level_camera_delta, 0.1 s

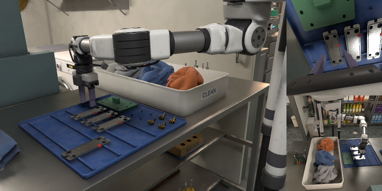R -231 340 918, 0 100 0, 71 0 -70, 56. Base. Camera 403, -1 33 94, 100 3 0

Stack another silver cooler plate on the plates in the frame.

R499502499500500501500 B500500500
